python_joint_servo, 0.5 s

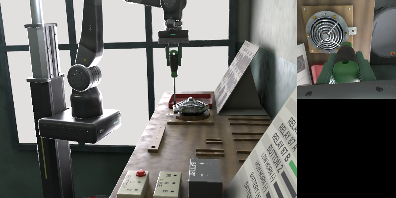R joints -1 20 82 0 78 74, 503 -60 219, 0 -1 -100, -95 -30 0, 31. Torso joints 424. Base. Camera 893 -1253 378, -38 90 -23, 93 38 -4
arm.servo_j([-0.013, 0.347, 1.432, -0.006, 1.360, 1.283])
arm.gripper.move(0.031)
torso.move(0.424)
base.move(0.000, 0.000, 0.000)

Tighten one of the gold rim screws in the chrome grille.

arm.servo_j([-0.009, 0.358, 1.425, -0.001, 1.355, 2.380])
arm.gripper.move(0.021)
